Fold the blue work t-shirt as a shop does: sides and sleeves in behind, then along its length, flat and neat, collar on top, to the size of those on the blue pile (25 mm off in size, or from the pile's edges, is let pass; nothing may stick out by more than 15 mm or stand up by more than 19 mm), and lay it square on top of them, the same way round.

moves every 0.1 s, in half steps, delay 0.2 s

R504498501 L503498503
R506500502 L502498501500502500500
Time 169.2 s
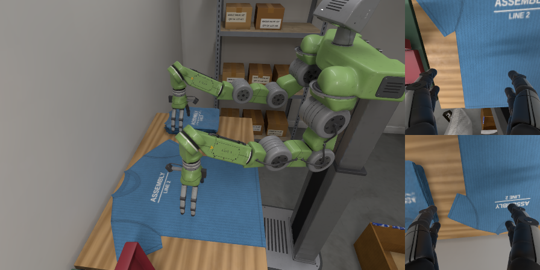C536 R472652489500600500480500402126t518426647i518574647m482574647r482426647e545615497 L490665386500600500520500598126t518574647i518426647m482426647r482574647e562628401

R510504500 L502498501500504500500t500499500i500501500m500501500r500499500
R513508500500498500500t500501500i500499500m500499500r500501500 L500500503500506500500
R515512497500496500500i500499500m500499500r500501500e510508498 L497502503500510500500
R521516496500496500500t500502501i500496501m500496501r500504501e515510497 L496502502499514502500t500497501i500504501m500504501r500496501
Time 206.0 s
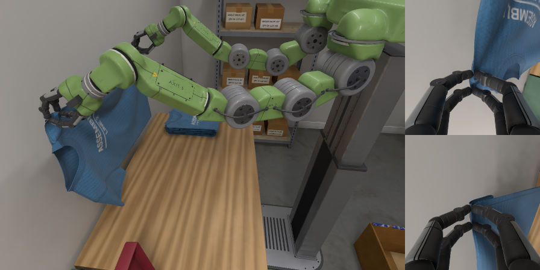C536 R422573525416553510553585494000t519491645i518506644m482507644r482492645e542579514 L404573376416553510553585493000t518509644i518494643m482493644r482507644e524574388

hold
hold
hold
hold
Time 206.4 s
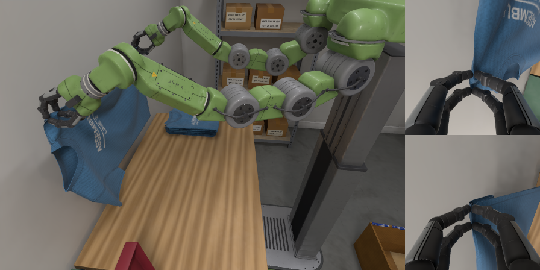C536 R422573525416553510553585494000t519491645i518506644m482507644r482492645e542579514 L404573376416553510553585493000t518509644i518494643m482493644r482507644e524574388

L507496504
hold
hold
hold
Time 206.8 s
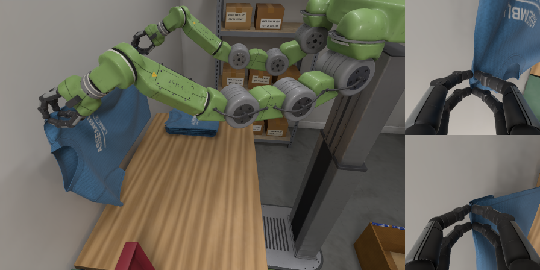C536 R422573525416553510553585494000t519491645i518506644m482507644r482492645e542579514 L404573376416553510553585493000t518509644i518494643m482493644r482507644e524574388

hold
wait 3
R509498502 L507498504
R513502503497502500500 L512500504502498501500
R516506503 L516504503
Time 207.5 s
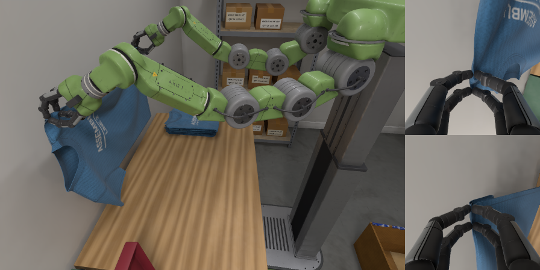C536 R422573525416553510553585494000t519491645i518506644m482507644r482492645e542579514 L404573376416553510553585493000t518509644i518494643m482493644r482507644e524574388

R519510502 L520508501501500498500
R523514501501500498500 L523514501500500497500
R527518499 L527516499
R531524497500500497500 L530522498500500497500
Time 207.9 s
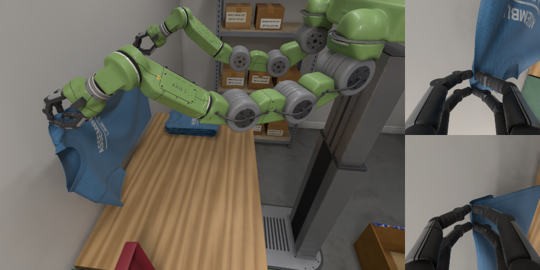C536 R425575525416553510553585493000t519491645i518506644m482507644r482492645e543582514 L407574376416553510553585494000t518509644i518494643m482493644r482507644e525578388

R534526499 L534524497
R540530499500500497500 L538530498500500497500
R542534499498500496500 L542532499500500497500
R544536497498500496500e510514500 L545534498500502497500e518548500
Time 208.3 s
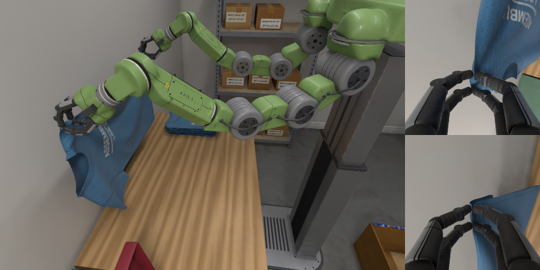C536 R430580524417554510554584493000t519491645i518506644m482507644r482492645e547589513 L412580375417555510554584494000t518509644i518494643m482493644r482507644e529585388

R547538497499500494500i500471482e530534498 L548538498499502494500e508528499
R549542496m500470481e514520499 L549542496499500494500e523544501
R549542496500500497500e534538497 L549540496500500497500e513528500
R549544496498500496500e533544498 L549544496501500496500
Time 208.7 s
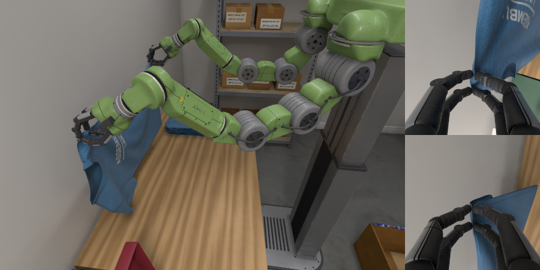C536 R440588523419557510557582493000t519491645i518506644m482507644r482492645e554597513 L422588374419557510557582493000t518509644i518494643m482493644r482507644e534595388

R549542496499500494500 L549542496500500497500i500527483
R549546496499500494500 L549546496499500494500
R549544496499500494500 L549542496499500494500
R549546496 L549544496499500494500
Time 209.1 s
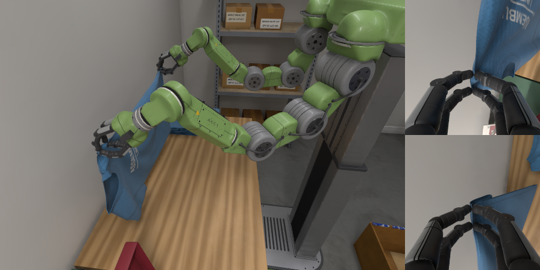C536 R450598522420560510559580492000t519491645i518506644m482507644r482492645e562606512 L432598373420559510559580493000t518509644i518494643m482493644r482507644e542606388

R549546496499500494500 L551546495
R551546495499500494500 L551544495500500497500
R552546496499500494500 L551546495499500494500
R552548496499500494500 L552548496499500494500
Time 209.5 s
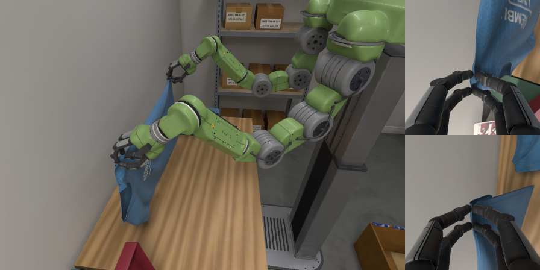C536 R461608520423563510562578492000t519491645i518506644m482507644r482492645e572614511 L443608372422562509562578493000t518509644i518494643m482493644r482507644e550614389

R551548495499500494500 L552548496499500494500
R552550496499500494500 L551548495499500494500
R551550498499500494500 L551546495499500494500
R552550496499500494500 L552548496499500494500
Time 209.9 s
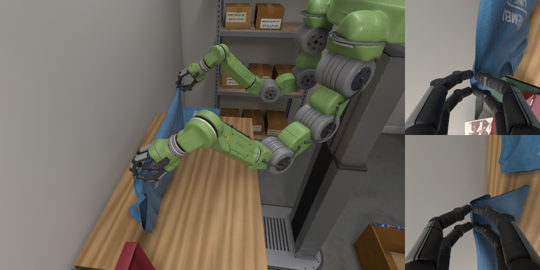C536 R472619519425565509565576492000t519491645i518506644m482507644r482492645e583621510 L454619370425565509565576493000t518509644i518494643m482493644r482507644e559622391

R552548496498500496500 L552548496499502494500
R552550496498500496500 L552550496499502494500
R552550496499500494500 L553550495499500494500
R551550495499500494500 L553548495499500494500
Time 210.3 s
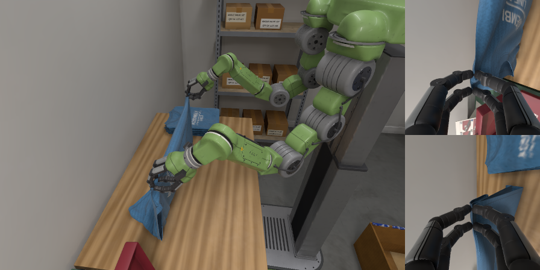C536 R483630518427568509568573491000t519491645i518506644m482507644r482493645e595627510 L465630369427568509568573492000t518509644i518494643m482493644r482507644e569628394

R551550495499500494500 L551548495499500494500
R553550495499500494500 L551548495499500494500
R553550495498500493500 L552548493499500494500
R552548496498500493500 L553548495499500494500
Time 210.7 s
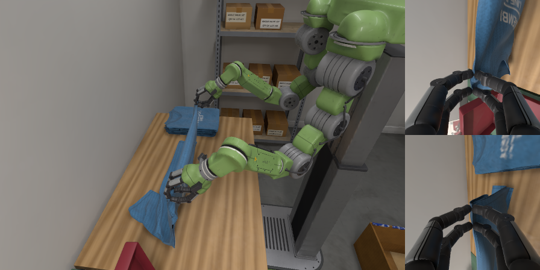C536 R494642516430571509570571491000t519491645i518506644m482507644r482492645e608631509 L476642368430571509570571492000t518509644i518494643m482493644r482507644e579633397

R552548496499500494500 L552550496499500494500
R552550493499498494500r500531480 L551550495499500494500
R552554493499500494500t499521488 L552550493499498492500
R553554495499500494500 L553552495499498492500
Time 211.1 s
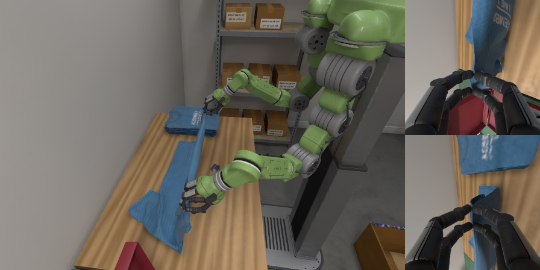C536 R506653515433574508574567490000t519492645i518506644m482507644r482492645e620633509 L488653366433574508573568491000t518509644i518494643m482493644r482507644e588637401

R553554495499500494500 L553554495499500494500
R553554495498500493500 L553554495499500494500
R555556496499500492500 L553554495499500492500
R555554496501500493500 L553554495498500493500
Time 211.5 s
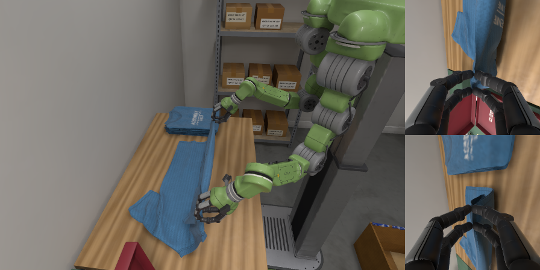C536 R517665514437577508576564490000t519492645i518505644m482507644r482492645e632633509 L499665365437577508576564491000t518509644i518494643m482493644r482507644e597639406

R553554495499500494500 L553554495498500493500
R555554493498500493500 L555552493498500493500
R553550495498500493500 L555550493499500492500
R553548495499500494500 L553548495499498492500
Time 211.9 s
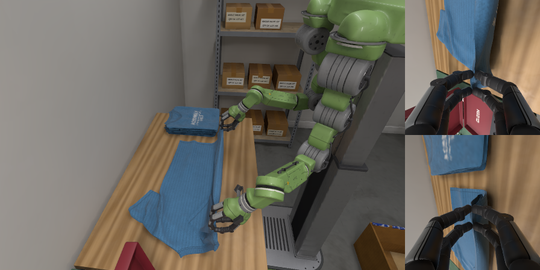C536 R529677512441581507580559490000t519492645i518505644m482507644r482492645e643632509 L511677363441580507580560490000t518509644i518494643m482493644r482507644e603640411

R552546493499500494500 L552546496499498494500
R551540495499500494500 L551540495499500494500
R549536496499500494500 L549534494498500493500
R545530495499500494500 L545530495498500493500
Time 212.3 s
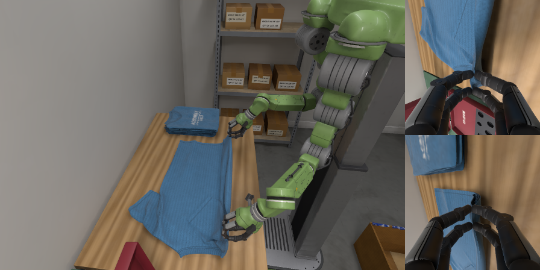C536 R541688511445583507583555489000t519492645i518505644m482507644r482492645e652630510 L523688362445583507583556491000t518509644i518494643m482493644r482507644e607640416

R543528494499500494500 L541526494499500494500
R538524495498500496500 L538524495499500494500
R537522496498500496500 L537520496
R534518497500500497500 L534518497498498496500
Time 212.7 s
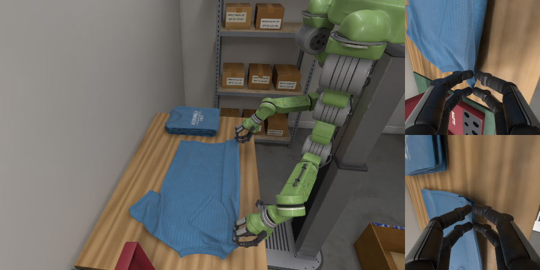C536 R551696510448585507585552489000t519492645i518505644m482507644r482493645e658627512 L533695361448585506585552490000t518509644i518494643m482493644r482507644e609640420

R531514497500500497500 L531516497499498494500
R527512499500500497500 L525512497
R523510498500500497500 L523510498500500497500
R521510496500500497500 L520510498
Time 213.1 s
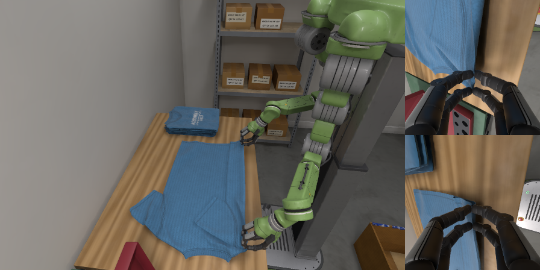C536 R559700509451587506586550489000t519492645i518505644m482507644r482493645e663625515 L540700360451587506586549490000t518509644i518494643m482493644r482507644e609640423

R518508497500500497500 L520508498500500497500
R516506500 L517506498
R513506500 L513504497500500497500
R510504498500500497500 L508504499
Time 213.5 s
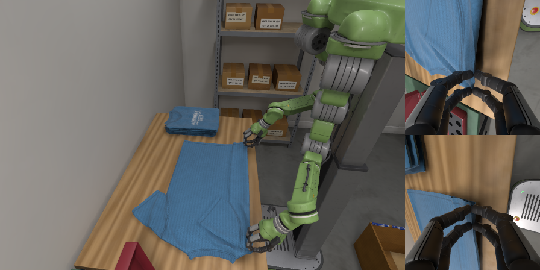C536 R563702508452588506587548489000t519492645i518505644m482507644r482493645e665623517 L545702359452588506587548490000t518509644i518494643m482493644r482507644e609640424

R507502498 L506502499
hold
L503500500
hold
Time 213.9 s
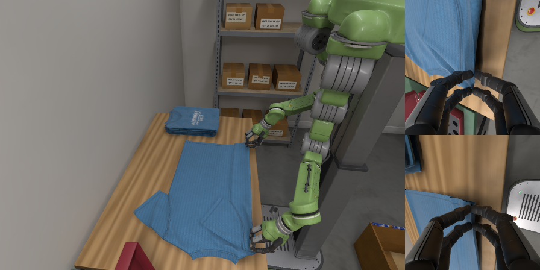C536 R565703508454588506588547489000t519492645i518505644m482507644r482493645e666622518 L547703359453588506588547490000t518509644i518494643m482493644r482507644e609640425

hold
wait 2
L498500499
R498500499 L495500496
hold
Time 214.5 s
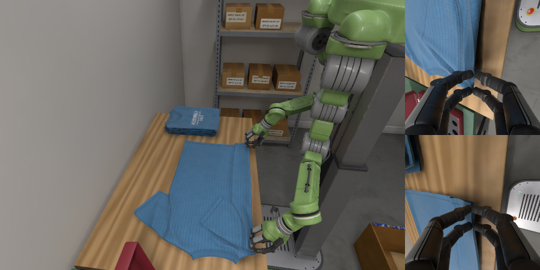C536 R565703508454588506588547489000t519492645i518505644m482507644r482493645e666622518 L548703359453588506588547490000t518509644i518494643m482493644r482507644e609640425

R498500499
hold
Re504508498
hold
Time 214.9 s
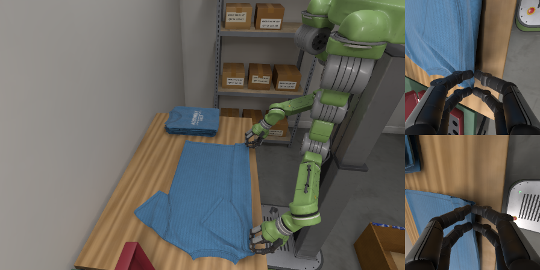C536 R565703508454588506588547489000t519492645i518505644m482507644r482493645e665623519 L547703359453588506588547490000t518509644i518494643m482493644r482507644e609640424

hold
hold
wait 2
R506508499500498503500 L504508501
R510514500 L510516500499502502500
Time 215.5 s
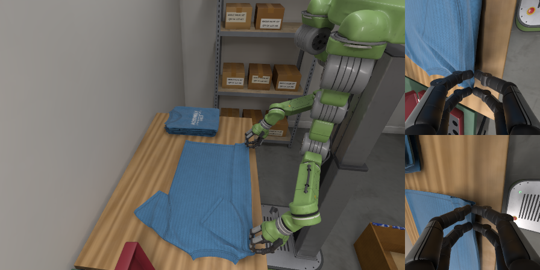C536 R565703508454588506588547489000t519492645i518505644m482507644r482493645e666623519 L547703359453588506588547490000t518509644i518494643m482493644r482507644e609640424

R513518500 L514518499
R514520499500500503500 L514518499500500503500
R513518497 L511516499
R508514499500500503500 L508512499500500503500
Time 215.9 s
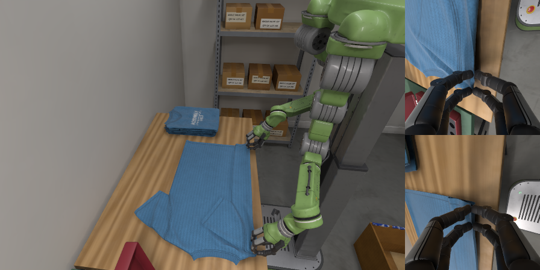C536 R567706508452588506587548490000t519492645i518505644m482507644r482493645e667623520 L549706359452588506587548489000t518509644i518494643m482493644r482507644e609640425

R506508499 L506510499
R506504499 L504506498t500481490i500524486m500527484r500474484
R503502500t500515492i500479488m500477488r500524487 Lt500485493i500519490m500522488r500478488
Rt500503499i500496498m500494498r500507497 Lt500486494i500517492m500520490r500481490
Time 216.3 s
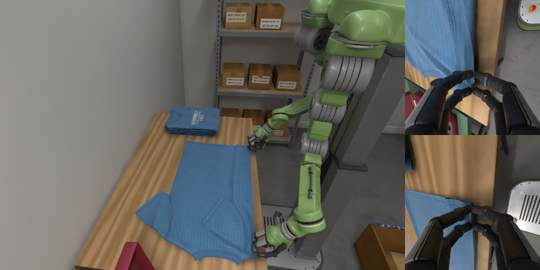C536 R569709507451587506586550490000t519492645i518505644m482507644r482493645e667622523 L551709358451587506586550489000t518509644i518494643m482493644r482507644e608641425

R502500501t500492501i500510502m500508502r500492501 Lt500491496i500511495m500513494r500487494
R503498500t500493502i500510503m500508502r500493502 L502498501t500499499i500500501m500502499r500498499
R503496500t500488502i500516503m500515502r500487502 L504496501t500511501i500486503m500488502r500512502
R503496500t500496501i500506501m500506501r500494501 L506494499t500506502i500491503m500492502r500508502
